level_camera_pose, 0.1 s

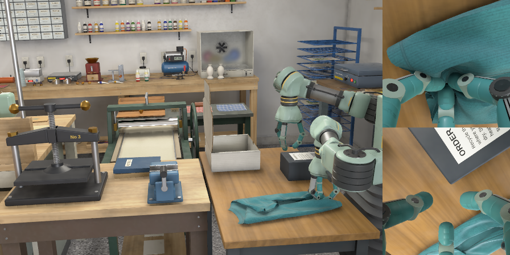R 335 480 1441, 0 100 0, 48 0 -88, 34, tips 0 -25 147, 22 13 146, -22 13 147. L 411 609 1254, 0 100 1, -88 1 -47, 3, tips 0 10 144, 7 -6 143, -8 -5 144. Base. Camera 622, -1 27 96, 100 3 0
R584620610500600500548500412034t500500500i500500500m500500500 L603652563500600501412501453003t500500500i500500500m500500500 B500500500

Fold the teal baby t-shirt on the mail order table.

L602653563500600501412501453009t500480488i478515482m525514480
